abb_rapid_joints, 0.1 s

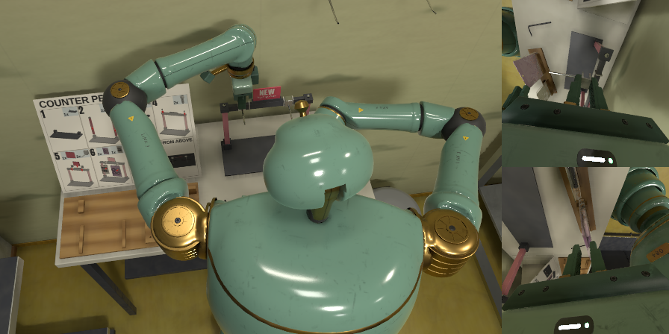R joints 89 25 -95 112 -109 80 -59, 346 5 174, -20 31 -93, -86 -51 1, 18. L joints 103 35 -92 94 133 -112 17, 497 165 268, -1 0 -100, 98 20 -1, 16. Torso joints 371. Base. Camera -277 90 1232, 51 3 -86, 6 -100 0
T_ROB_R: MoveAbsJ [88.7,24.7,-94.6,112.2,-108.5,80.2,-58.6], vmax, fine, tool0;
T_ROB_R: g_MoveTo 17.5;
T_ROB_L: MoveAbsJ [102.6,35.0,-92.0,93.9,133.1,-112.1,17.1], vmax, fine, tool0;
T_ROB_L: g_MoveTo 16.1;
Set_torso [371.2];
Set_base [0.0,0.0,0.0];

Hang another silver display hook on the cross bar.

T_ROB_L: MoveAbsJ [100.8,31.7,-91.2,87.1,130.9,-112.0,12.8], vmax, fine, tool0;
T_ROB_L: g_MoveTo 0.1;
Set_base [-0.1,0.1,0.0];
